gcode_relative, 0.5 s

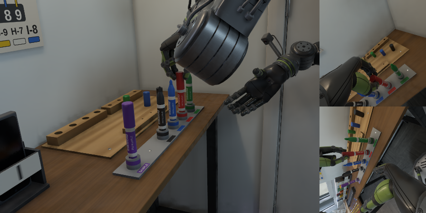R 233 114 843, -6 100 8, 61 10 -79, 96, tips 15 -12 123, 21 106 124, 4 106 125, -13 107 122, -28 104 102. L 388 179 875, 2 -3 -100, -97 -24 -1, 14, tips 16 -30 124, 24 -59 125, 6 -59 125, -10 -43 56, -22 -42 51. Camera -161 775 1045, 70 -65 -30, -70 -71 -6

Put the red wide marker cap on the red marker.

T2 G91 G1 X0.5 Y-0.2 Z-0.1 A0.0 B0.0 C0.0 S28.3
T2 M100 (thumb) -1.7 26.8 5.3
T2 M100 (index) 1.9 -20.1 2.7
T2 M100 (middle) -0.1 -18.3 3.6
T2 M100 (ring) 0.1 1.1 1.5
T2 M100 (little) -0.2 0.5 2.0
